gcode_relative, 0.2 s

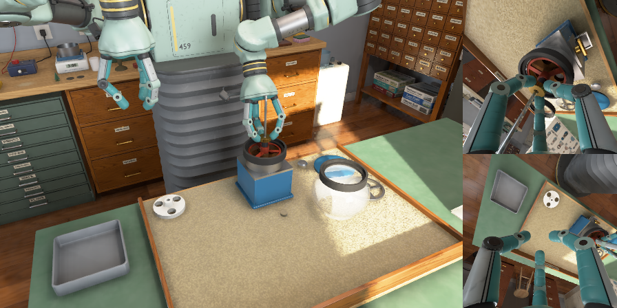R 498 -223 1137, 0 0 -100, -5 100 0, 36, tips 0 -26 147, 22 13 147, -22 13 147. L 448 66 967, 46 -3 -89, -88 5 -47, 22, tips 0 16 144, 20 -4 145, -17 -11 146. Base. Camera 1120 -247 1393, -80 26 -55, 33 94 -3

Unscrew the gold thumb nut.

T1 G91 G1 X-0.3 Y-0.2 Z0.1 A0.0 B0.0 C0.0 S36.0
T2 G91 G1 X-0.9 Y-0.7 Z0.0 A-0.1 B0.3 C8.2 S7.0
T2 M100 (index) -0.3 -2.1 -0.4
